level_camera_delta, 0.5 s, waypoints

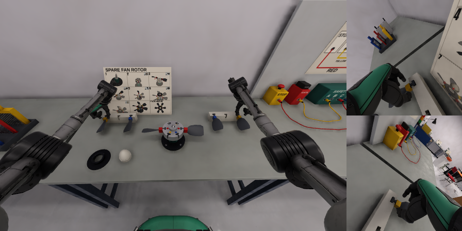R 403 460 503, 0 100 0, 100 0 1, 19, tips 15 23 124, 15 71 126, 6 43 74, -10 41 65, -21 39 59. L -407 470 488, 0 100 1, 100 0 2, 19, tips 15 -23 124, 15 -71 125, 7 -43 74, -10 -40 66, -22 -39 59. Base. Head 0 39. Camera 536, 0 69 73, 100 0 0

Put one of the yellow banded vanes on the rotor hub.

R500500500500500500499t501500500i499500499m500500501r500500500l500500500 L501518500500500500500t500500500i500500500m500500500r500500500l501499500 B500500500
